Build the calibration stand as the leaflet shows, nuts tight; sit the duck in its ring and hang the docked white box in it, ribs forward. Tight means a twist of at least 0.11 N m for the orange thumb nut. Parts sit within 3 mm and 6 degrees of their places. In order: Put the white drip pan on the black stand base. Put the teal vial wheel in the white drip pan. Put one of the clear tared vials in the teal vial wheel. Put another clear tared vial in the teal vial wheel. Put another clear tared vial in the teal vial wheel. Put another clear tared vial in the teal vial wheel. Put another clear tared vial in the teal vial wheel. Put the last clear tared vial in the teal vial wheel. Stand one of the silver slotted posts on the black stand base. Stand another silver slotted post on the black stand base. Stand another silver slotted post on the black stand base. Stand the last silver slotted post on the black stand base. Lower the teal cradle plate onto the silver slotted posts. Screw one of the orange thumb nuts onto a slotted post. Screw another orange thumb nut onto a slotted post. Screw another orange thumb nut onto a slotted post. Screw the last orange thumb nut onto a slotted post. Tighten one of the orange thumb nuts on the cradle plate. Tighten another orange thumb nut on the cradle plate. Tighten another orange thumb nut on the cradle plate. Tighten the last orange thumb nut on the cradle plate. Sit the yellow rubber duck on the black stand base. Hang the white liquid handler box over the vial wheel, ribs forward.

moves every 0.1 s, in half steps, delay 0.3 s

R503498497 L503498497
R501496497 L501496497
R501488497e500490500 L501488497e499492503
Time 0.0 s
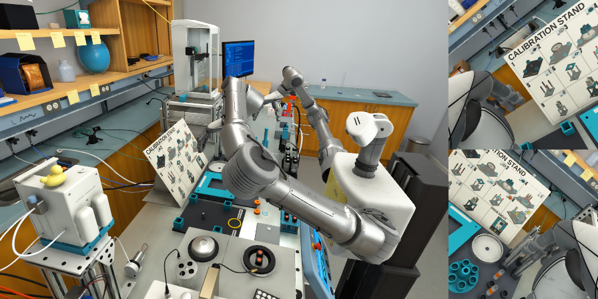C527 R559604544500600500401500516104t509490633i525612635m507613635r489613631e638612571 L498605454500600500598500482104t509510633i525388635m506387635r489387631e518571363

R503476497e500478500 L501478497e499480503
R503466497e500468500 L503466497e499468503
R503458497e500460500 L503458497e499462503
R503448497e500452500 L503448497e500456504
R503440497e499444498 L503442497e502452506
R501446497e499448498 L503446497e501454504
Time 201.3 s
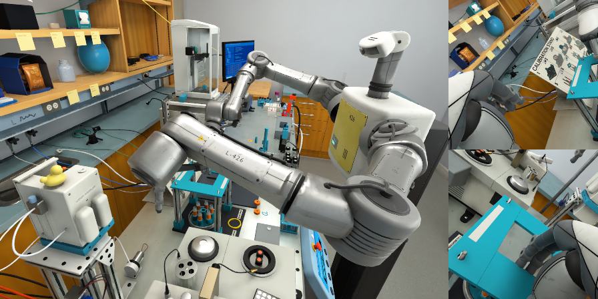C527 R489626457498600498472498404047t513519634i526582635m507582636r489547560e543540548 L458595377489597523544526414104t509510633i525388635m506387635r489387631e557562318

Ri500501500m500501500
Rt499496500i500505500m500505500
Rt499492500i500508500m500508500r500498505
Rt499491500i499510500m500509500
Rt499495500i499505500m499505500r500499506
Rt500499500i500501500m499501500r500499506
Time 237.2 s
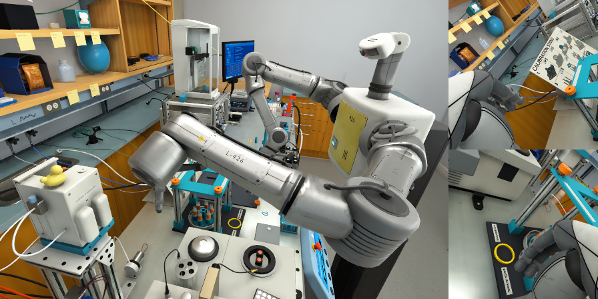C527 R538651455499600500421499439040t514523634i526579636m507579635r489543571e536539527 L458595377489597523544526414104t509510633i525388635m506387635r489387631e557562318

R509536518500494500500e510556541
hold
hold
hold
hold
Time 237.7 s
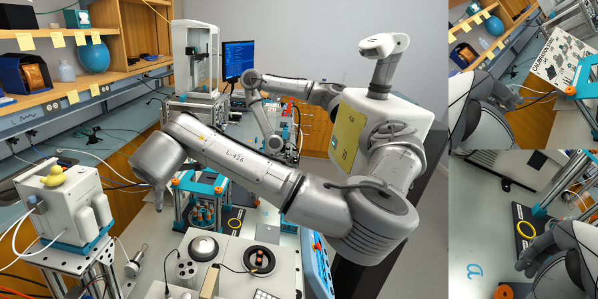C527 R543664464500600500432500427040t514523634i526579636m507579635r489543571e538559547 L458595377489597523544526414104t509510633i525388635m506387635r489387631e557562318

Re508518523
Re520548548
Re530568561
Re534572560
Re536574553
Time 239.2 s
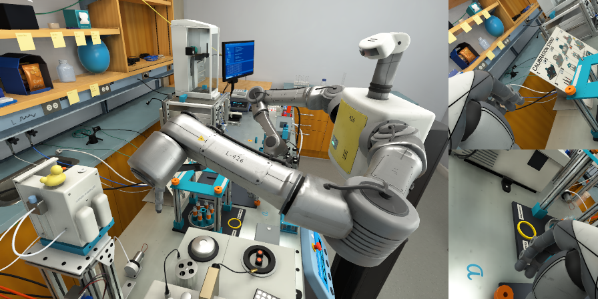C527 R543664464500600500432500427040t514523634i526579636m507579635r489543571e551584565 L458595377489597523544526414104t509510633i525388635m506387635r489387631e557562318

R501542504
R503524503
hold
R502500501
hold
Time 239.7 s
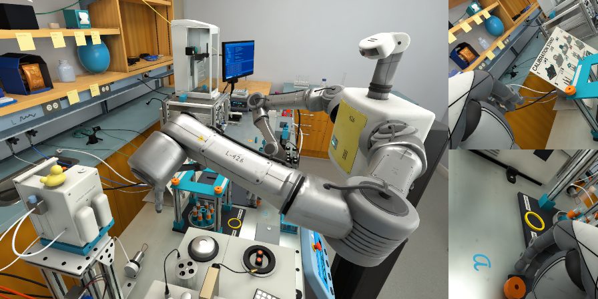C527 R543674464500600500432500427039t514523634i526578636m507579635r489543571e552592565 L458595377489597523544526414104t509510633i525388635m506387635r489387631e556562318

Rt500502500i500497500m500498500
Rt501505500i500493500m500495500
Rt501508500i500491500m500492500
Rt502510500m500490500
Rt501504500i500493499m500495500
Rt500498500i500498499m500495500
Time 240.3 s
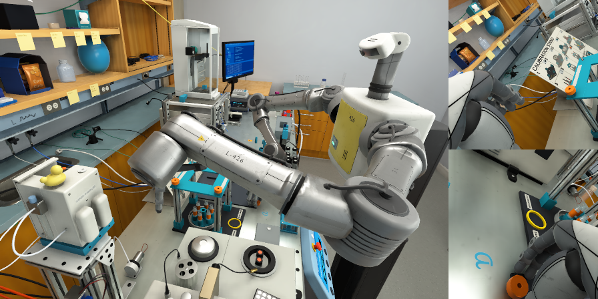C527 R543674464500600500432500427034t514526634i526575636m507576635r489543571e553593565 L458595377489597523544526414104t509510633i525388635m506387635r489387631e556562318

Rt500505498i499495499m500498499
Rt502516496i499493498m500495498r500501498
Rt503524493i498489497m499492496r500500497
Rt502523492i498488496m499491496r500500497
R500494502t502523493i498487496m499490496r500500497
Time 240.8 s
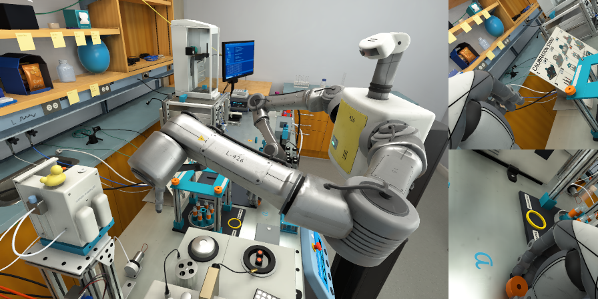C527 R543674464500600500432500427022t515530634i526568636m507567635r489543571e553593565 L458595377489597523544526414104t509510633i525388635m506387635r489387631e556562318

R495472505t502522493m500490496r500500497
R484446510t502522493i497486496r500500497e489442507
R464428519t502521493r500501497e491414515
R441424527t502522492r500501497e496398517
R425422531t502522492i497486495m500492496r500501497
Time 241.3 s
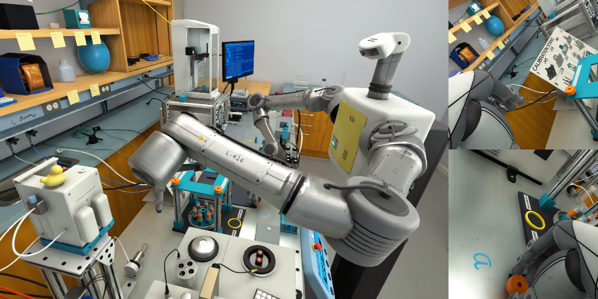C527 R543672464500600500432500427017t516534634i527568636m506566634r489544566e552591565 L458595377489597523544526414104t509510633i525388635m506387635r489387631e556562318

R419424531t502522493r500501498
R420426533500502500500t502522493
R420430535500504500500t502522493m500492497r500501499
R420432533500510500500t502522492
R418432527500516500500t502522492e503420487
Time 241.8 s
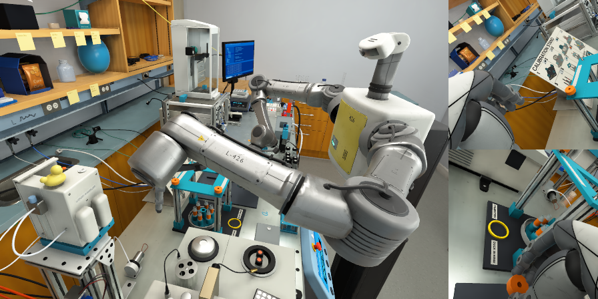C527 R527654471500600500432500427018t516533634i526568636m506566634r489545561e552567570 L458595377489597523544526414104t509510633i525388635m506387635r489387631e556562318

R416432519500518500500t501522493e496424474
R417432513500518502500t501522493e491432465
R418430500502518501500t501522493e484440454
R418430486500520502500t501522493e480440443
R418430471500518502500t501522492e474442430
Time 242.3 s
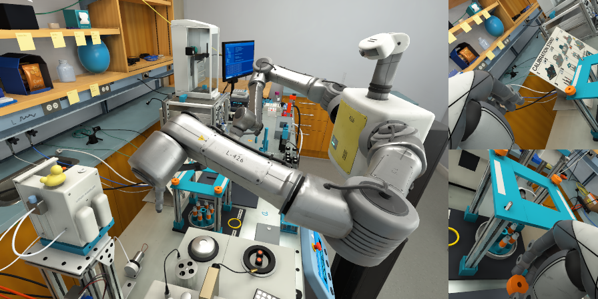C527 R505636478501600499425500434018t516533634i526568636m506566635r489546560e554546569 L458595377489597523544526414104t509510633i525388635m506387635r489387631e557562318

R419434458500514502500t501522492e470450421
R422440452500508502500t501522492e468460415
R428454450t501522493e468472415
R448488464t501521493e470498437
R470518481t501521493e472524464
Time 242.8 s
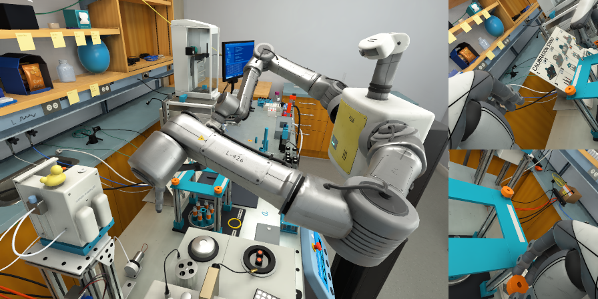C527 R483619473501600500416500446018t516533634i526568636m506566635r489546560e550531554 L458595377489597523544526414104t509510633i525388635m506387635r489387631e557562318

R491524496t501522493
Rt501522493
R505500503500500500500t501522493
Rt501522492
Rt501522492
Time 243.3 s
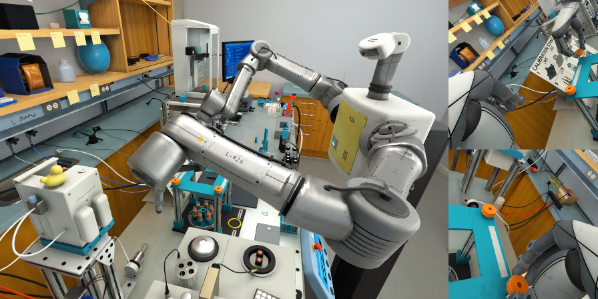C527 R471617465500600500415500447018t516533634i526568636m506566635r489546560e544529542 L458595377489597523544526414104t509510633i525388635m506387635r489387631e557562318

R502500501t500522493
R501504506496500501500t500521493i497485495
R500506508494500500500t500521493
R502508508t500522493
R503510505t500522493
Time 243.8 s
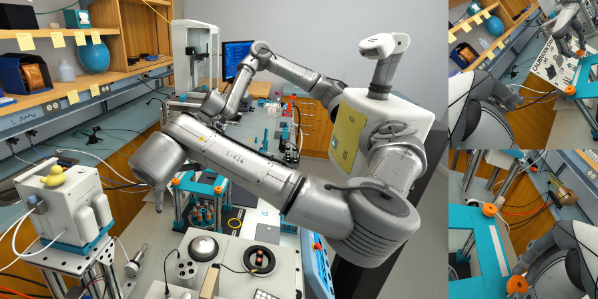C527 R471617464500600500415500447018t516533634i526568636m506566635r489546560e544529542 L459595377489597523544526414104t509510633i525388635m506387635r489387631e557562318

R502510501t500522492
R502508501t500522492
R502504501t500522492
Rt500522493
Rt500522493
